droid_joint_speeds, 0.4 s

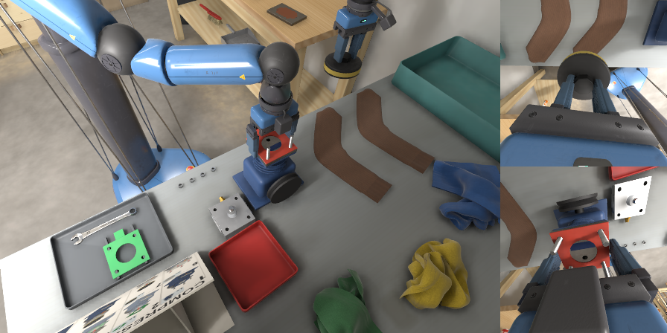R joints -18 41 59 0 -100 46, 639 -37 1041, 0 0 -100, -47 -88 0, 94. L joints 8 49 56 0 -105 135, 688 298 1107, 0 0 -100, -60 -80 0, 36. Torso joints 829. Base. Camera 827 -452 1589, -29 49 -82, 86 51 0

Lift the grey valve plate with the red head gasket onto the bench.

[0.00, 0.01, 0.00, 0.00, -0.01, 0.00, 0.13, 0.00, 0.00, 0.00, 0.00, 0.00, 0.00, 1.00, 0.000, 0.000, 0.000, 0.000]
